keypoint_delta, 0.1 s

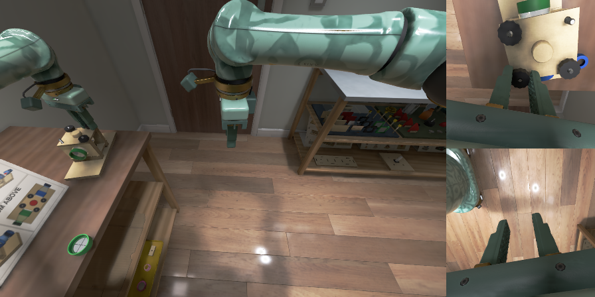R 18 286 298, 0 100 1, -6 -1 100, 31. L -425 343 412, 1 100 2, -97 0 26, 22. Base. Head 3 48. Camera 1220, 0 74 67, 100 0 0

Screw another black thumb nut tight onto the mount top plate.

R500500500 L498501500527501502476501497 B500500500
